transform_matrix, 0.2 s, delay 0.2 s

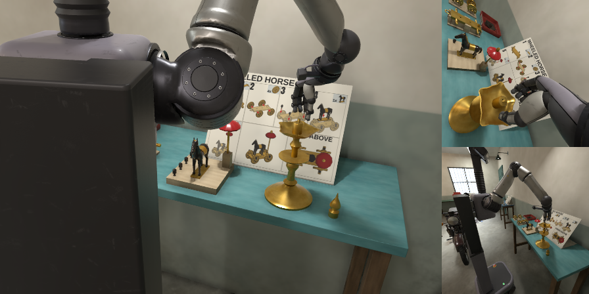R 429 -363 255, 0 0 -100, 94 35 0, 42, tips 13 12 104, 18 67 106, 3 67 105, -10 66 102. Base. Camera -428 -206 566, 90 4 -44, 7 -100 4
matrix: -0.347 0.938 -0.001 0.429 0.938 0.347 -0.003 -0.363 -0.002 -0.002 -1.000 0.255; gripper: 0.042; thumb: 0.013 0.012 0.104; index: 0.018 0.067 0.106; middle: 0.003 0.067 0.105; ring: -0.010 0.066 0.102
base: 0.000 0.000 0.000

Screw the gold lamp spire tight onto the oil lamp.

matrix: -0.288 0.958 0.000 0.369 0.958 0.288 0.000 -0.447 0.000 0.000 -1.000 0.247; gripper: 0.044; thumb: 0.013 0.011 0.104; index: 0.018 0.067 0.105; middle: 0.003 0.068 0.105; ring: -0.010 0.067 0.102
